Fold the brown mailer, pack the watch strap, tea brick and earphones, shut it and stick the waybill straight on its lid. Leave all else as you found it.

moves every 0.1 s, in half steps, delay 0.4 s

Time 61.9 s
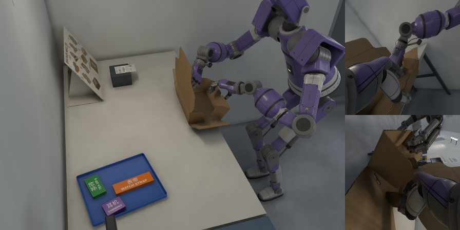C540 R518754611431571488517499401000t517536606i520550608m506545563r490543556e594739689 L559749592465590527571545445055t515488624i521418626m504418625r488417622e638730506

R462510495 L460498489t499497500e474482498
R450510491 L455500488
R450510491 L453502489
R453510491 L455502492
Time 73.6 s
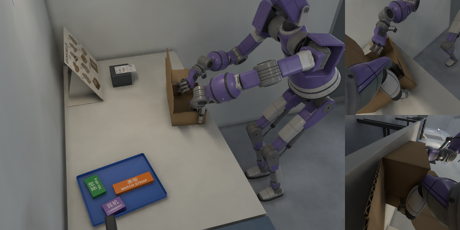C540 R504753608409540492508499400000t518536607i520550608m506545563r490543556e599745683 L532759554501599490510490401033t515475623i521427625m504428625r488429622e591672519

Lt501488497i500506499m500504499
L499502498503500501500t501486497i500506499m500505499
L499502496510500500500t501485497i500507499m500506499r500501500e510520483
L502502492516500501500t501484496i499508498
L502502489521500502500t501484495i499509498m500508498e523536470
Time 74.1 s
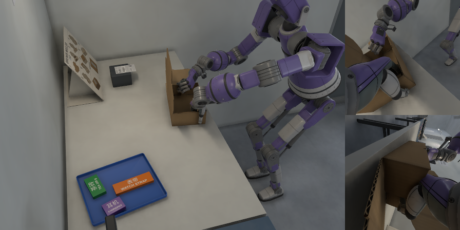C540 R504753608409540492508499400000t518536607i520550608m506545563r490543556e599745683 L532760554501599490510489401028t515473624i521430625m504430625r488430621e591672519

L502502489524500503500t502483495i499510497m500509497r500501500e524540471
L500500490528500502500i500512497m500510497r500502500
L500500490528500502500t502484496
L499500491524500503500t502484495i500513496m501511496r500503499
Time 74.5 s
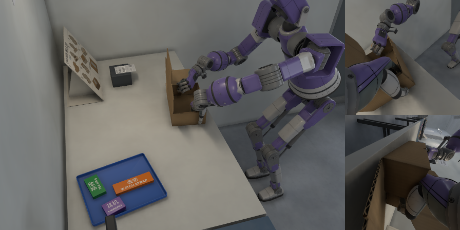C540 R504753608409540492508499400000t518536607i520550608m506545563r490543556e599745683 L533759553500600497510497401025t515470623i521431625m504430625r488431621e593675516

L498500494518498502500t502483494i500513496m501511496r500503499
Lt502483494i499514496m501511496r500504499
hold
Lt502483494i499512497r500503500
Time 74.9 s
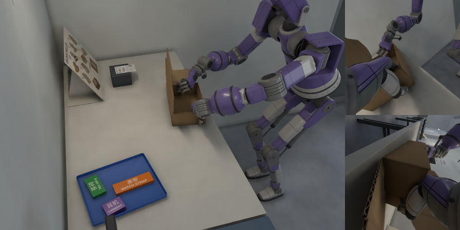C540 R504753608409540492508499400000t518536607i520550608m506545563r490543556e599745683 L533759552498599515510515402019t515466623i521432625m504432625r488432621e597683512

Lt502481493i500512497m500509497r500501500
Lt503479492i500513496m500509497r500501500
Lt503478491i500513495m500509496r500502500
Lt503477490i499514495m500510496
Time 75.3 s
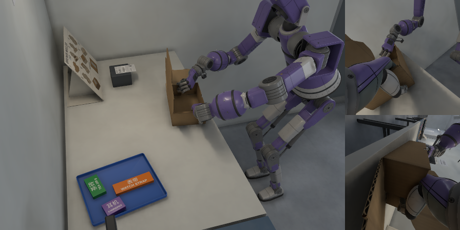C540 R504753608408540492509499400000t518536607i520550608m506545563r490543556e599745683 L533759551498598521510521403012t515464622i520437624m504437624r488435620e598686511

Lt503476490
Lt503477490i499512496m500506498r500502500
Lt503475488i500513495m500507497r500502500
Lt504473487i500515494m501509497r500502500
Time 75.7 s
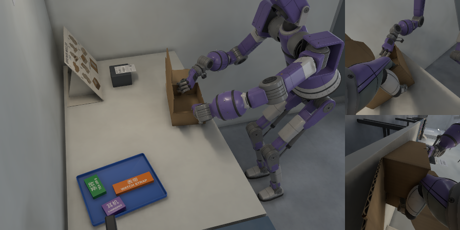C540 R504753608408539492509500400000t518536607i520550608m506545563r490543556e599745683 L533759551498598521511521403004t516461622i521442623m504441623r488437620e598686511

L496502505506502501500t504472487r500502500
L496502505508502502500t504471486i499516494m501510496r500503500
Lt504471485i498516493r500503499
Lt503470484i498517493m500511495r500504499
L497500507t504469483i498517492m500511494
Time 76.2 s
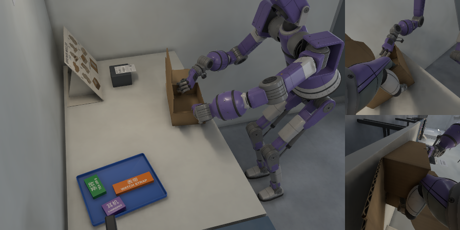C540 R504753608408539492509500400000t518536607i520550608m506545563r490543556e599745684 L533759551498598521510521403004t516460622i522442624m504442624r488439620e598686511

hold
Lt505467482i500518491r501504499
hold
L497500507497500499500t504471485i501515493
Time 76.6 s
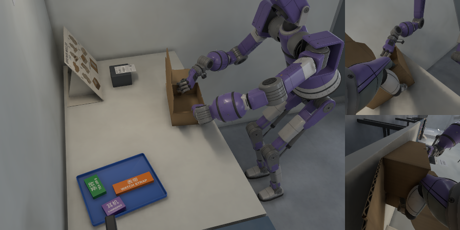C540 R504753608408539492509500400000t518536607i520550608m506545563r490543556e599745683 L533760551497597524509524403003t515460622i519442624m504442624r487440621e598688511

L497502507487500499500t503478490i500511496m501508496r500503499
L499502506478498496500t502482493i500508497m500507497r500502499
L500504507472498495500t501486495i500507498m500506497
L500506507471500496500t501488496i500505498m500505497r500501500
L500510507465500495500t501490497i500504499
L500512507466500497500t501490497i500503499m501504498e482472520
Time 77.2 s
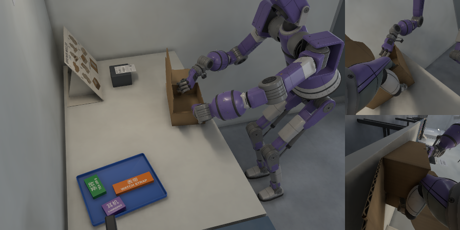C540 R504753608408539492509499400000t518536607i520550608m506545563r490543556e599745683 L533759551498599516510516402004t515461623i521442624m504442624r488441621e597684511

L499512506476500497500t501491497i500502499
L500510500492500498500m500503499
Li500501500
L500508500i500502500
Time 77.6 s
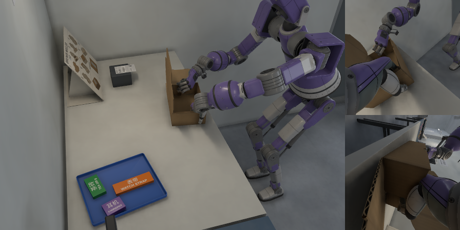C540 R504753608408539492508499400000t518536607i520550608m506545563r490543556e599745683 L533760551500600493510493401005t515462623i521442624m504442623r488441621e594677515

Lt500494499i500501500m500502500
Lt500499500m500501500
Lt500501500i500499500m500499500r500499500
Lt500501500i500498500m500498500r500498500
Lt500501500i500497500m500497500r500497500
Lt500502500i500497500m500497500r500497500
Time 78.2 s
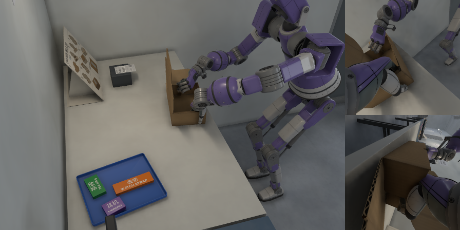C540 R504753608408539492508499400000t518536607i520550608m506545563r490543556e599745683 L533760551500599490510490401006t515463624i521442624m504442623r488441621e594676516

Lt500507500i500494501m500494501r500493500
Lt500508500i500491501m500494501
Li500489501
Lt500504500i500489501m500498501r500498501
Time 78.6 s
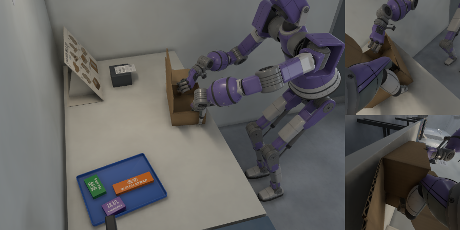C540 R504753608408539492508499400000t518536607i520550608m506545563r490543556e599745683 L533761551501599490510490401009t515464624i521440624m504440623r488440621e594677516

Li500491501m500499501
L499498498504500499500i500492502
L496488498507500500500
L492462496506500501500i500497501
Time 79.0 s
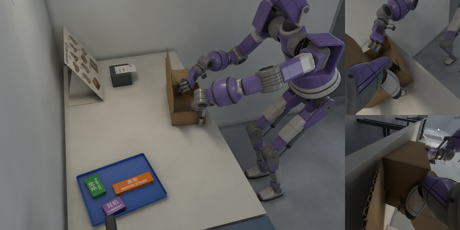C540 R504753608408539492508499400000t518536607i520550608m506545563r490543556e599745683 L533761551501599490510490401024t515472624i521433624m504434624r487433621e594676516

L488436496504500502500i500505499
L488422496503500501500i500508499
L491430497
L493442497502500499500
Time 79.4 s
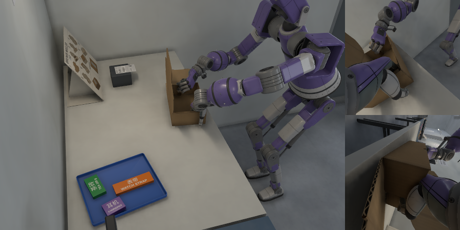C540 R504753608408539492508499400000t518536607i520550608m506545563r490543556e599745683 L533759551501600493510493401030t515473624i521424626m504433625r487432622e594676514

L496456498
L496468491
L493482483
L491500477
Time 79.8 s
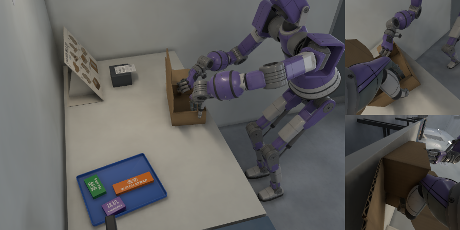C540 R504753608408539492508499400000t518536607i520550608m506545563r490543556e599745683 L531744550500600495510495401026t515474624i521432625m504433625r487432622e596669514

L491516480
L493522490
L495520496
L496518498
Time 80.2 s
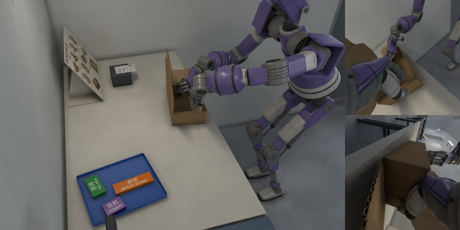C540 R504753608408539492508499400000t518536607i520550608m506545563r490543556e599745683 L530738548500600495510495401026t515474624i521432625m504433625r487432622e596668513

L498522497
L497528495
L498534494m500499500
L499538491
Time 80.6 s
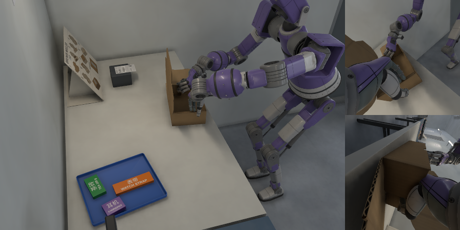C540 R505753608408539492508499400000t518536607i520550608m506545563r490543556e599745683 L529741546500600496510496401026t515474624i521433625m504433625r487432622e596670514

L499540488i499497502m500497501
Li499496503m500496502
hold
Li499495503m500496502
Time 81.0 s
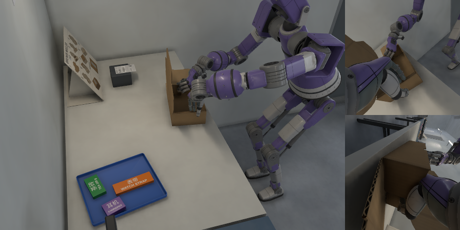C540 R505753608408539492508499400000t518536607i520550608m506545563r490543556e599745683 L529741547500600497510497401024t515474624i521435624m504435624r487432622e595671514

Lm500496502
L499530488t500505501i499489503m500491502r500495500
L499500488t500510500i499482501m499484501r500490500
L494474499494496499500t500515500i499474500m499479500r500485500
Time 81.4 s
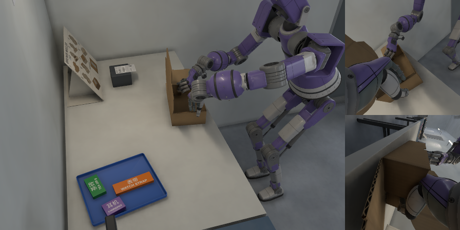C540 R505753608408539492508499400000t518536607i520550608m506545563r490543556e599745683 L529742547500600498510498401024t515474624i521435624m504434624r487432622e595671514

L476468532498488501500t500515500i499472498m500478499r500486500
L459476560504480502500i500492499m500492499
L448484573506476501500i501503500m501501500
L451488563506478501500i501508500m500506500
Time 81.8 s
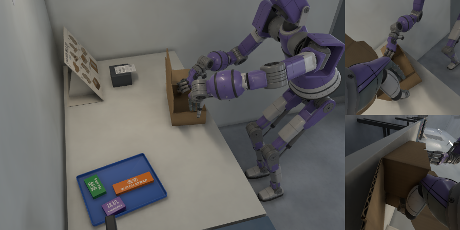C540 R504753608408539492508499400000t518536607i520550608m506545563r490543556e599745683 L529741545501600497510497401042t515480624i520424627m504423626r487425622e596671513

L470492538
L491500511501496502500i500502500
hold
hold
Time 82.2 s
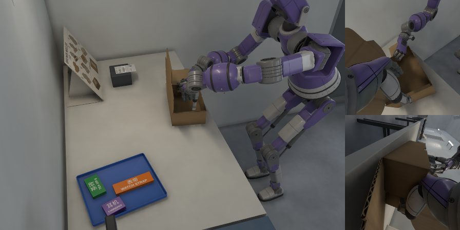C540 R505753608408539492508499400000t518536607i520550608m506545563r490543556e599745683 L520735559500600500525500403065t514493624i521412625m504412625r487414622e591668520

hold
Rt501510495i502491494 L483508539499504498500
Rt500504498i500496498 L470520572497508499500
Rt500499500i501500500 L469550578494512499500
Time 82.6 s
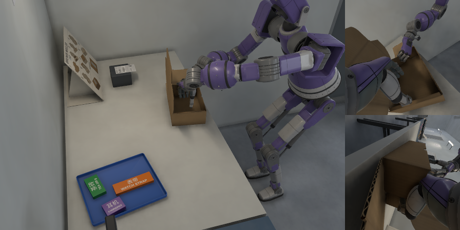C540 R505753608408539492508499400000t518536607i520550608m506545563r490543556e599745683 L519735560500600500527500404064t514493624i521414625m504414625r487414622e591668521

R501518502i500501500 L478576549494512499500
R500506500t500498500i500502500 L490596521
R501490502499500506500t500498500i499502500 L494598502
R513462508491504497500t501496501i500504500 L497590495
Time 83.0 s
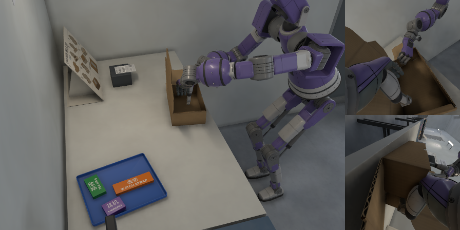C540 R505753608409540492509499400000t518536607i519550608m506545563r490543556e599745683 L515737569500600499523499403064t514493624i521414625m504414625r487414622e587670527

R527436518480508485500t500491501i499512500m500499505r500498504 L499570498
R540428526476510476500t499489500i498517500m500499504r500499505 L500540500
R547430533475512471500t497484500i498519499m500500506r500499505
R551442538476512468500t496485506i497517501m500500506r500499506e521504512
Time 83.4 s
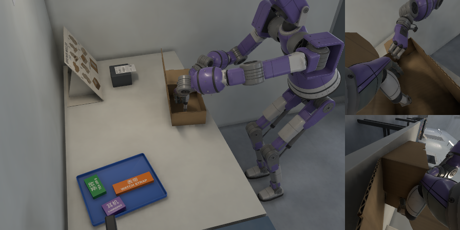C540 R505751608409540492508499400000t517534607i519552608m506545563r490543556e599745683 L513756573501600497519497402064t514493624i521414625m504414625r487414622e582683537

R550450541477512470500t498489505m500500506r500499505
R534470528486508480500t500496501r500499504 Lm500498501
Rt501501497m500500502
Li500498501
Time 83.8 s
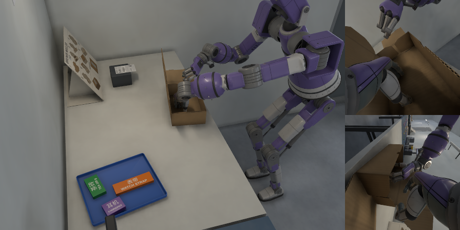C540 R516736615418556490498480402027t515517609i517574608m506544570r490541562e603745686 L513761573500600499519499402062t514493624i521415625m504415625r487414622e582689540

Lm500497501
hold
Lm500497501
Rt500499501i500501502m500500501 Li499498500
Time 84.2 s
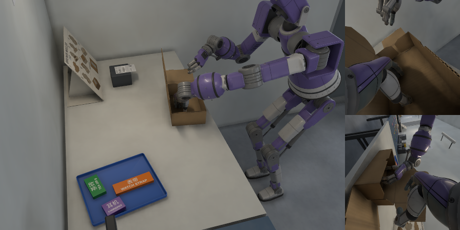C540 R520732618422562489492474404033t515513610i515579609m506544574r490540566e605745688 L513761573500600499519499402062t514493624i521415625m504415625r487414622e582689540

Rt501496507i500507509m499501512r500499505 Li499497500
Rt502487513i502517515m498509532r499502527 Lm500497501
Rt500479513i503522512m498537547r498529551
Rt499479507i505516505m498559538r498557550
Rt499487502i504506501m499553519r499558529 Lm500496501
Rt499494499i503503499m500527502r500535507
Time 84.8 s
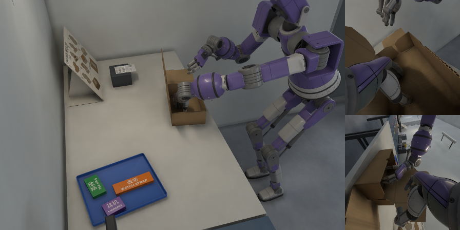C540 R520732618422562490492474404037t516511613i515584616m506543581r490539569e604745688 L513761573500600499519499402063t514493624i521415626m504415625r487414622e582689540

Rm500510499r500517498
Rr499510498 Li499497500
R519506506502498499500t500507501i500491501m500495500r499499498
R555514520502494496500t500511501i500484501m500488500r500490499 Lm500496501
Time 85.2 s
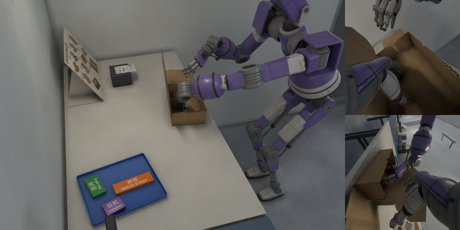C540 R520732618422562490492474404096t516489623i520604625m504601626r488594624e604745688 L513761573500600499519499402063t514493624i521415626m504415625r487414622e582689540

R588522532504490495500t500512501i500484501m500488500r500489500e572494555 Li499497499
R600522535505490494500t500513500i500487500m500488500r500489500e586488560 Lm500496501
R592526541508490494500t500512500i500487500m500488500r500488500e589476562
R577534551508490494500t500513500i500494500m500488500r500488500e591460568 Li499497500
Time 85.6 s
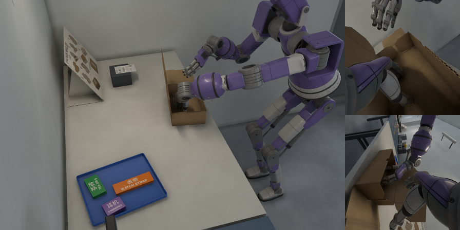C540 R523733619423562489493475403095t515492624i521600625m504602625r487602622e608745691 L513761573500600499519500402063t514493624i521414626m504414625r487414622e582689540

R554546567505490494500t500506500i500495500m500494500r500490500e587444576 Lm500495502
R527554584505490494500t500504500i500497500m500495500r500495500e573430576 Li499498501
R506558593508490494500t500503500m500496500r500497500e552426568
R500560598508490494500t500504500e543430555
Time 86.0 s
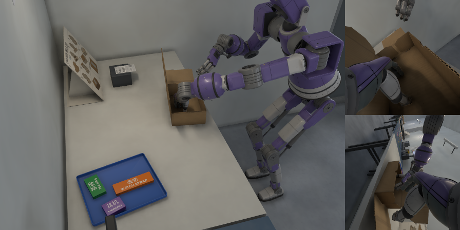C540 R540737625425565487498478402066t515506624i521584625m504588625r487588622e622743700 L513761573500600499519499402064t515493624i521414625m504415624r487414622e582689540

R490560590507492495500t500504500i500497500m500499500e527452535 Li500498500m499495502
R472558578505494497500t500501500i500499500e503476518
R447550554503496498500
R417530524i500501500 Li500499500
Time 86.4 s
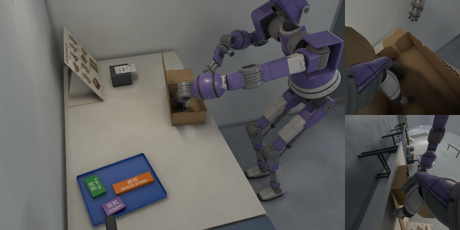C540 R549748643429569484506483402050t515514624i521578625m504579625r487579622e639726718 L513761573500600499519499402064t515493624i521413625m504414625r487414622e582689540

R401512501
R395504490502500499500
R419498485493500497500m500499500 Lm499494502
R459490483479500498500
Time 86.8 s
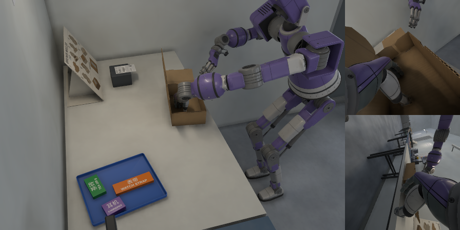C540 R544758656431570483509485402047t515516624i521577625m504578625r488579622e638723720 L513761573499600499519499402064t515493624i521413625m504414625r487414622e582689539

R490484482469502497500
R499480481464502498500
R498480480464502498500
R498480477464500498500 Lm499493502
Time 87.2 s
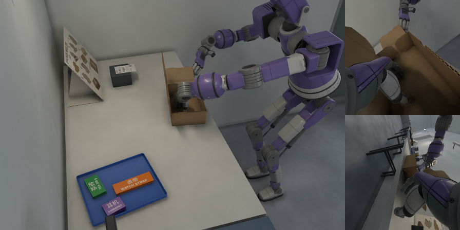C540 R525759656432571482510484402048t515515624i521577625m504578625r488578622e620726717 L513761573499600499519499402063t515493624i521414625m504415625r487414622e582689539

R500480476464500498500
R500480476464502498500 Li501499500
R498482477464502498500m500501500
R498484477464502498500 Li501500501
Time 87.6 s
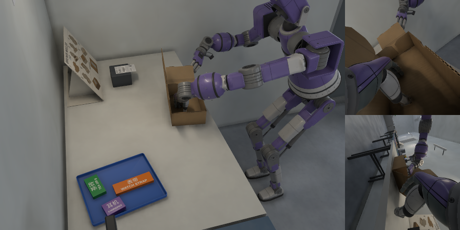C540 R524755651433566467508462408047t515515624i521577625m504577625r488578622e621733711 L513761573499600499519499402063t515493624i521414625m504415625r487414622e582689539

R499480474472500498500 Lm498493502
R501474463483500500500
R499470457493500500500
R501468456494500499500e491498501 Lm498493502
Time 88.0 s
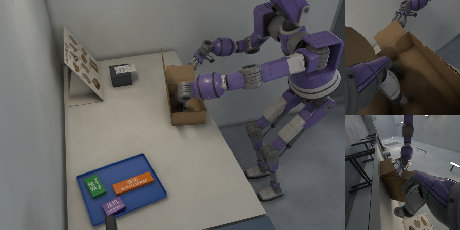C540 R524750645433555450507437422047t515515624i521577625m504577625r488578622e623742701 L513761573499600499519499402064t515493624i521413625m504414625r487414622e582689539

R501472456
R501478453499498498500 Li500500499
R502482450503496498500m501501500
R503482452503496498500 Lm499493501
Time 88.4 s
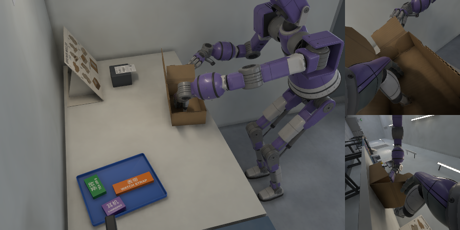C540 R524744637433549444507429430047t515515624i521577625m504578625r488578622e623744699 L513761573499600499519499402064t515493624i521414626m504414626r487414622e582689539

R503484449507494495500m500499500
R503486444516490491500i500502501m499499500
R503490452522490490500e437452539
R502494464522490490500e441450534
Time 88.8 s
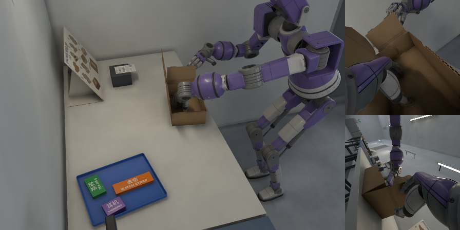C540 R525739628435550443507429430047t515515624i521577625m504578625r488578622e619743699 L513761573499600499519499402063t515493624i521414625m504414625r487414622e582689539

R502500472520492491500i501504500 Li500501501
R502502474520492491500i501506500
R502506474520492491500
R501510477520492491500i501507500 Lm499493502
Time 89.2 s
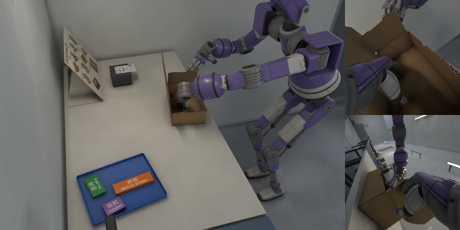C540 R526737619440558445507436424046t515515624i521575625m504578625r488578622e611737704 L513761573499600499519499402064t515493624i521414625m504414625r487414622e582689539

R501512477520494491500 Lm499493502
R501512480520494491500i502505501
R499514481523494491500
R498518487522494490500 Li500501500
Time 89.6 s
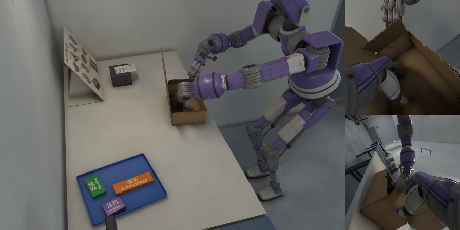C540 R527737614447569451508447416046t515515624i520576625m504578625r488578622e601730707 L513761573500600499519499402064t515493624i521413626m504414625r487414622e582689540

R498518490522494490500
R497518492522494487500
R494516492524496488500i500499500 Li500502500
R494514495524496486500
